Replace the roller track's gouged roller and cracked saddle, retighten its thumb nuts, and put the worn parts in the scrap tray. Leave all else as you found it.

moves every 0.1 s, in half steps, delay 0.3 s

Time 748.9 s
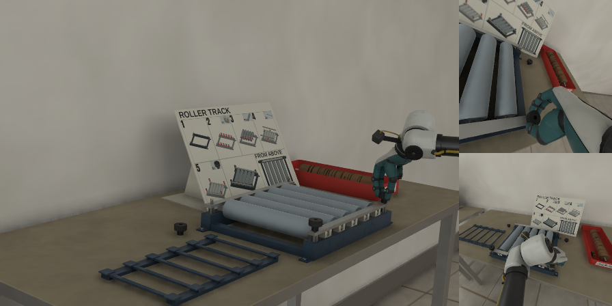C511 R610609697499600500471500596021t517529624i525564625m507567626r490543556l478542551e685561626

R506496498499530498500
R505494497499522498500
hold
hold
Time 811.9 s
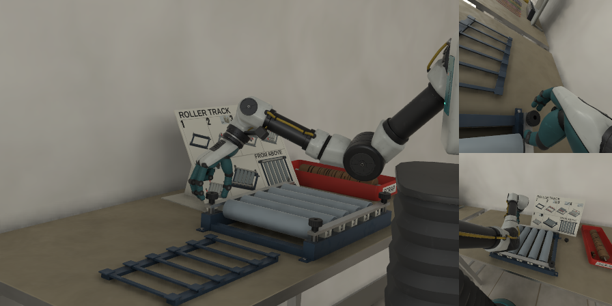C511 R495609674500600501412500452047t515516624i524578625m507578625r490541566l479539559e585574652

R501494498500444500500
R503496497500466500500
hold
R505496497502496499500
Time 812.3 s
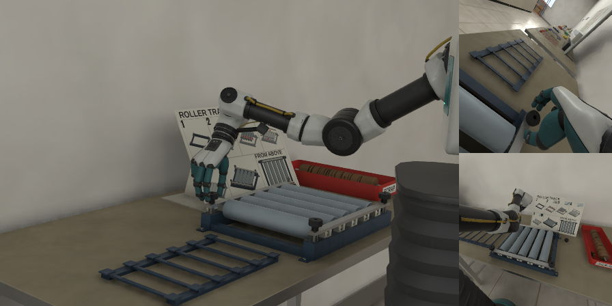C511 R495609674500600500448500414047t515516624i524578625m507578625r490541566l479539559e572560654

hold
hold
Rt500505500i500495500m500495500
hold
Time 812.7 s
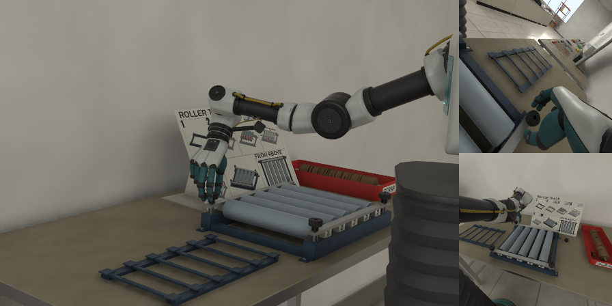C511 R495609674500600500462500407047t515516624i524578625m507578625r490541566l479539559e567553654

Ri500495500m500495500
Rt500504500i500495500m500495500
Ri500495500m500495500
Rt500503500i500495500m500495500
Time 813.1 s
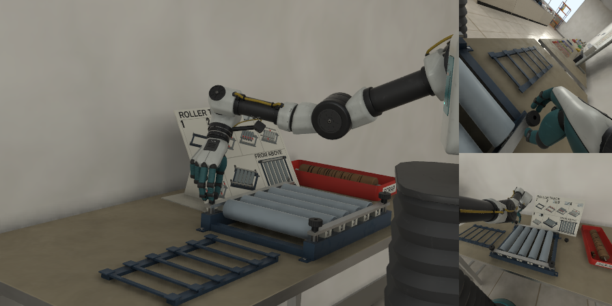C511 R495609674500600500462500407039t515520624i524573625m507574625r490541566l479539559e567553654

Rt500504500i500495500m500495500
Ri500495500m500495500
Rt500504500i500499500m500500499
Rt500511497i499494498m499494497
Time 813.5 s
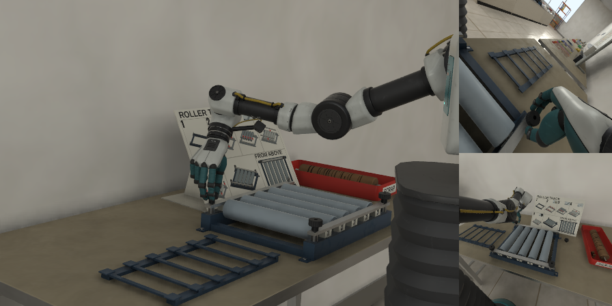C511 R495609674500600500462500407030t515523624i524568626m507568626r490541566l479539559e567553654

Rt502526492i498487496m499487495r500500497l500500498
Rt504538483i497479492m499480491
Rt504538483i497479492m499480491r500500497l501500497
Rt504538483i497478492m499479491r500500497
Rt503533487i497481494m499482493l501500498
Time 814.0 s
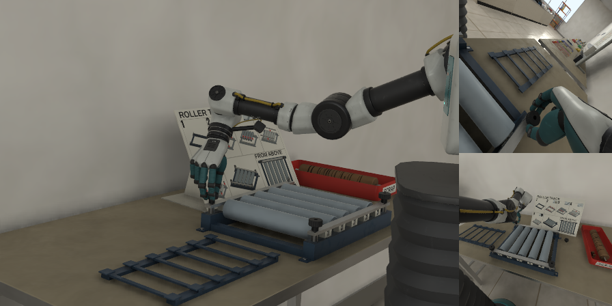C511 R495609674500600500462500407025t515526624i524566625m506566625r490541565l479540559e567553654

Rt502530488i497482494m500483493r500500497l500500498
Rt503534486i497481493m500481492l500500498
Rt504538483i497479492m500479491r500500497l500500498
R501496498500510500500l500501498
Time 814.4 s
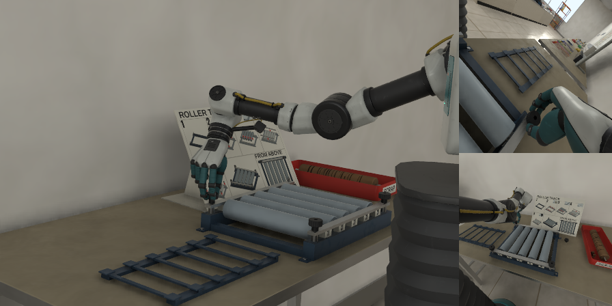C511 R496609674500600500462500407023t516527624i524565625m505566625r490541561l480540556e567553654

R501496498500522500500r500501498l500501498
R502496499500540500500
R502496499500554500500
R502496499501564502500r499501499l500501499
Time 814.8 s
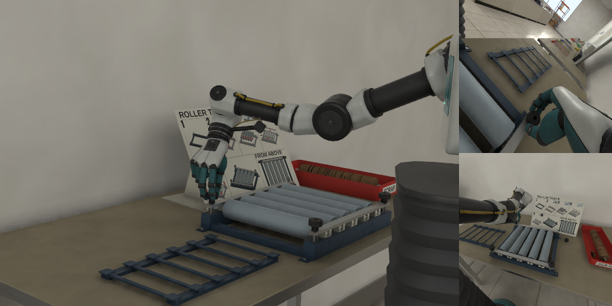C511 R495609674500600500459500409023t516527624i524565625m506565625r491541558l479540553e567553654

R502496499501566502500
R502496499500566500500
R502496499500566500500
R502496499502566499500
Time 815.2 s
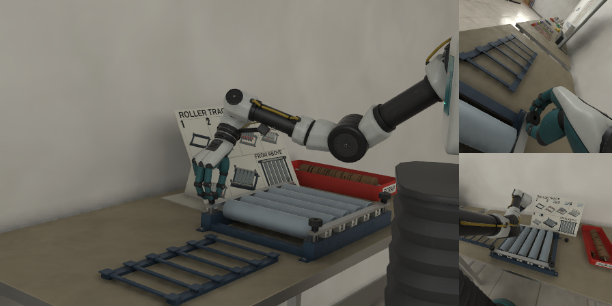C511 R495609674500600500430500428023t516527624i524565625m506566625r490542557l479541551e577566654

R502496499502566499500
R502496499500566500500
R502496499500568500500
R502496499502566499500t502534485i497481493m499481491r500501499
